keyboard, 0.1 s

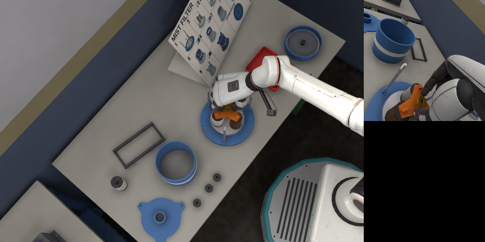R 42 1314 478, -1 100 1, -100 -1 -2, 15, tips 22 41 177, 21 92 178, 9 62 105, -14 57 94, -30 56 84. Camera 2308, -9 95 31, 100 9 0

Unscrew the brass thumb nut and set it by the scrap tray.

> x7 thumb 0 3 0 index 1 -2 0
